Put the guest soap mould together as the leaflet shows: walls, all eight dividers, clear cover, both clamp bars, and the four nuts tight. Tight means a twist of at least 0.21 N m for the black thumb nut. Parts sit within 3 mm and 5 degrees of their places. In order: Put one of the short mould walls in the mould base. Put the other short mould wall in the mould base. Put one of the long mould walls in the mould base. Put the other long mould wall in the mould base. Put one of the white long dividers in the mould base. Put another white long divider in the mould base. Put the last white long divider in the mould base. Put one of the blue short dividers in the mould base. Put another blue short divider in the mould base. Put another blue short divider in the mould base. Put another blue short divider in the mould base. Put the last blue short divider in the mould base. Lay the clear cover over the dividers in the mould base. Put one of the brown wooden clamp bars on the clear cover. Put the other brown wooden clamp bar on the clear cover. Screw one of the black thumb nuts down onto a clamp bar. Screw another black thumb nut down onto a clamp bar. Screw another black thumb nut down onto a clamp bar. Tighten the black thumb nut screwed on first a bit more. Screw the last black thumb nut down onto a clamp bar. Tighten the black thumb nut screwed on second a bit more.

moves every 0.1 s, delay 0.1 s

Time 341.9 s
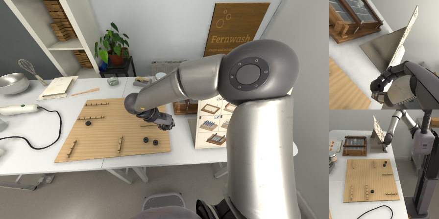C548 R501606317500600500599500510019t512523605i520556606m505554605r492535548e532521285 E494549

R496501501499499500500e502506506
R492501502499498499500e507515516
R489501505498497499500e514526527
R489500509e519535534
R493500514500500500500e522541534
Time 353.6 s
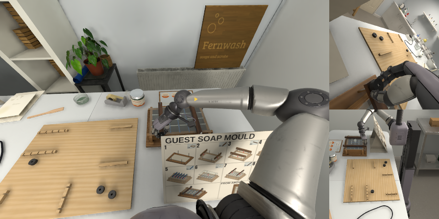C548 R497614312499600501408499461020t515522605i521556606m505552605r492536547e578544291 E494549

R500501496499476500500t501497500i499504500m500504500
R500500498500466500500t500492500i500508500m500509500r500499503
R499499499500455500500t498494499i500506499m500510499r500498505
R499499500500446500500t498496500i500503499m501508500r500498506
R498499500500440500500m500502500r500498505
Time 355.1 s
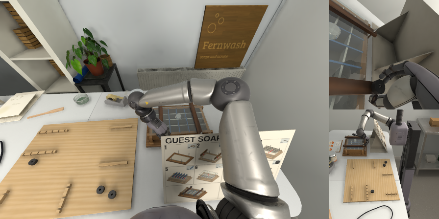C548 R497614312500600500587500451036t513515605i519564605m505564605r492533556e541544303 E494549

R500499499500456499500
R500499499500472500500
hold
hold
hold
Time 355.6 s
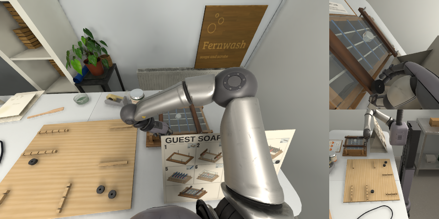C548 R497614312500600500600500509036t513515605i519564605m505564605r492533556e539537300 E494549

R499500500t500503500i500497500m500498500
R499501500t500505500i500495500m500495500
hold
Rt500505500i501495500m500495500
Rt500504500i501495500m500495500
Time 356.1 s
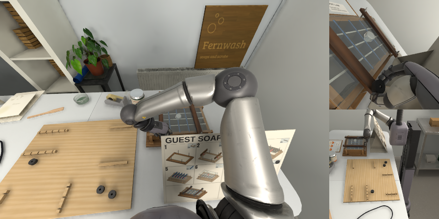C548 R497614312500600500600500509028t513519605i519559605m505559605r492533556e539538300 E494549

R500499499500501500500t500504500i500495500m500495500
R500499499500507500500t499500500i500494500m500495500
R499499499500515500500t500507498i499497499m500498499
R499500499500527500500t501519494i499492497m500493497r500500498
R499500499500537500500t503530488i498488495m499488494
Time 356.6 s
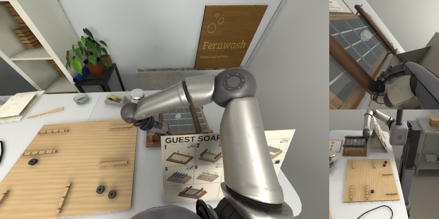C548 R497614312500600500600500499022t512521605i520555606m505556605r492533556e538538300 E494549

R499500499500549500500t504530488i498486495m499486494r500500497
R500499499500558500500t504530488i497485495m499485494
R500499498500564500500t504529488r500500498
R500499498500566500500r500500498
R499499498500566500500r500500498
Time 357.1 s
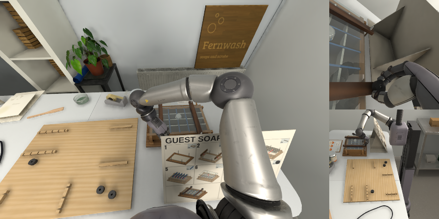C548 R497614312500600500570500429019t513523604i520554605m505555605r492534552e540541301 E494549

R499499498500566500500e538509500
R499499498500566500500r500500498e549516499
R499499498499566500500e558522496
R499499498499566500500
R499499498499565500500r500501498e556512483
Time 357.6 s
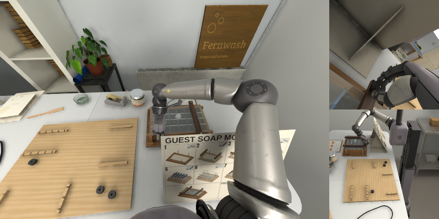C548 R497614312499600500490500401019t513523604i519554605m505555605r492534550e556546301 E494549

R499499498500559500500
R499499499500551500500
R499499499500540500500
R498499499500529500500r500501499
R499499499500517500500
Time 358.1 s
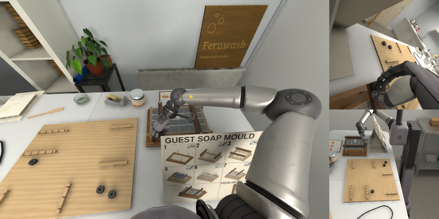C548 R497614312500600500417500445019t513523604i519554605m505555605r492535548e575547294 E494549

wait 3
R499499499500500500500
hold
R498499499
hold
hold
Rt501523492i499489497m500489496r500501500
R498499499500499500500t500508498i500496499m500496499r500501500
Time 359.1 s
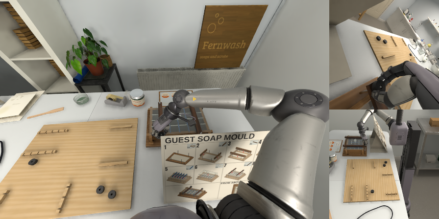C548 R497614312500600500411500454019t513523604i519554605m505555605r492535547e577546292 E494549

R498499499500494500500t500499500i500501500m500501500r500499500
R498499499500486500500t500498500i499502500m500502500r500499500
R499499499500475500500t500498500i499504500m500504500
R499500499500465500500t500497500i500504500m500505500
R499500499500454500500t499493500i500507500m500507500r500499504
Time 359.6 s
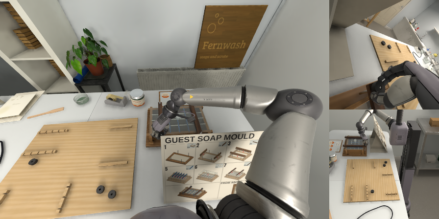C548 R497614312499600500422500438026t513519605i519557605m505558605r492535547e575547294 E494549

R499500499500446500500i501505500r500499505
R499499499500440500500t499497500r500500506
R499499499500439500500r500500505
R498499499500438500500i500501500
R498499499500438500500t500501500
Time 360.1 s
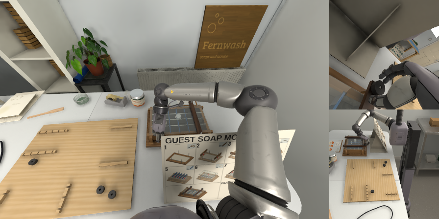C548 R497614312499600499492499400037t512514605i520563605m505564605r492534554e561551302 E494549

R499499499500438500500
R499499499501438499500m501500500r500500501
R499499499501438499500e468482497
R499499499501438500500e468468489
R499499499500439500500e474465486
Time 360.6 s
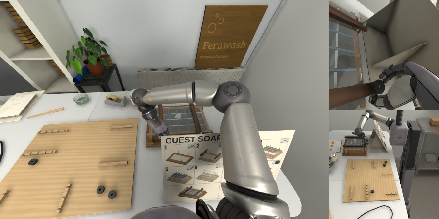C548 R497614312500600499568500427036t512515605i520564605m505564605r492534555e545550305 E494549

R500499499500440500500
R500499499500449499500
R500499499500460500500
R500499499500476500500
hold
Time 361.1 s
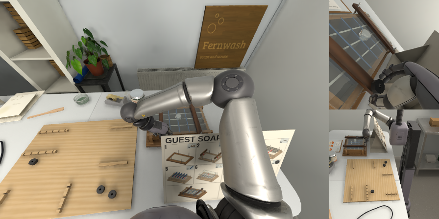C548 R497614312500600499600500503036t512515605i520564605m506564605r492534555e539540301 E494549

hold
hold
Rt500505500i500496500m500495500
Rt500506500i500495500
Ri500495500m500495500
Rt500505500i500495500m500494500
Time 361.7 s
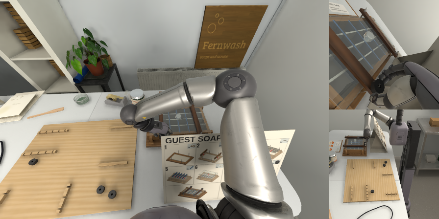C548 R497614312500600500600500509030t513518605i520561605m506560605r492534555e539539300 E494549

Rt500505500i500495500m500494500
Rt500505500i500495500m500494500
R499500499t500505499i500497499m499497499
Rt502517494i499492497m499493496r500500498
Rt503528489i498487496m499488494
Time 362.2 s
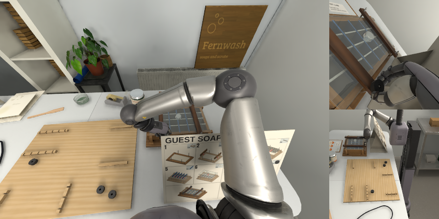C548 R497614312500600500600500509021t512522605i520556606m505555606r492534555e539539300 E494549

Rt504530487i498485495m499486494r500500497
R500500500500501500500i498483495m500486494
R500500500500507500500i498483494r500500498
R500500500500515500500r500500498
R499500501500527500500t504529487r500500498
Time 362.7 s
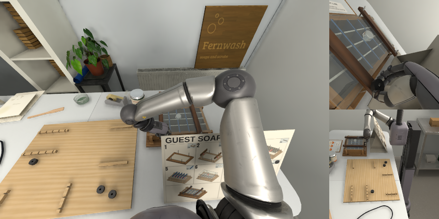C548 R497614312500600499600500505018t512524604i521555605m506554605r492534552e539539301 E494549

R499500501500537500500
R499500500500549500500r500500498
R500500500500558500500
R500500499500564500500
R500500499500566500500t507529487r500501498
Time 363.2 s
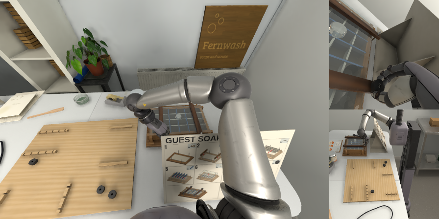C548 R497614312500600499588500452018t510524604i522555605m506554605r492534549e539542302 E494549

R500500499500566500500
R500500499500567500500e537507499
R501500499500567500500e547514498
R501500498500567500500t508530487r499501499e555515493
R501500498500566500500e558516488
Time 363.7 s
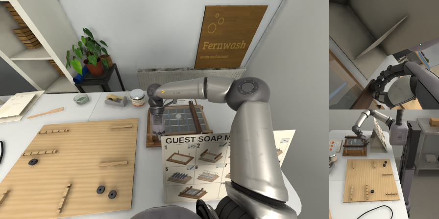C548 R497614312500600500499500400018t511524604i521555605m506554605r492535548e552545302 E494549

R501500498500565500500
R501500497499559501500
R500500497500551501500
R500500496500540501500t509530487
R500499496500529500500
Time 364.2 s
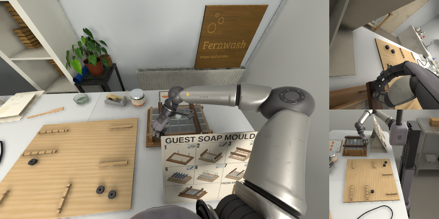C548 R497614312499600500423500437018t511524604i521555605m506554605r491536547e572547295 E494549

R500499496500517500500
hold
hold
hold
R499499498500500500500t509530486i496484494
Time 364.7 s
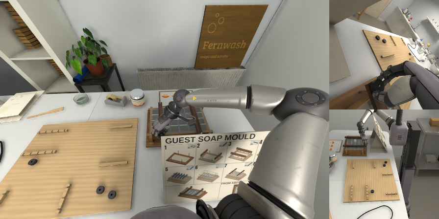C548 R497614312499600500411499455018t511524604i521555605m506554605r491536547e577545291 E494549

hold
hold
hold
hold
R499499498500500500500
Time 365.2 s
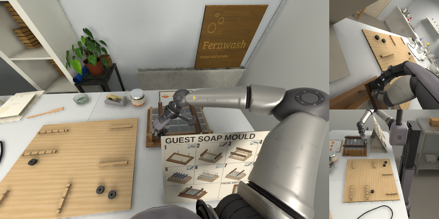C548 R497614312499600500411499455018t515524604i520556605m506554605r491536547e577545291 E494549

hold
hold
Rt503529487
Rt502523492i498486496m499490496
R499499495501498500500t501508498i499495499m500497499
R500500494501497499500t500499500i500501500m500501500
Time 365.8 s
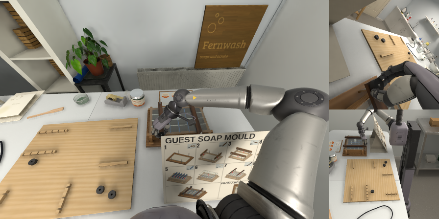C548 R497614313499600499410499456018t516524604i520556605m506553605r491536547e577545291 E494549

R500500494501491499500t500498500i500502500m501503500
R500500495501484499500t501498500i500504500m500504500
R500500496500473500500t501497500i500504500m500504500
R500499497500464500500t499492500i500506500m500508500r500499504
R499499499500454500500t498493500i500503500m500508500
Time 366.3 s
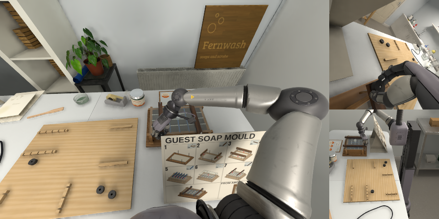C548 R497614312500600500418500442026t516520605i520560605m506558605r491536547e575546293 E494549

R498500500500446500500t497496500m500505500r500499504
R498500500500440500500r500499504
R498500499500438500500m500499500r501499504
R498499499500438500500r501499504
R499499499500438500500
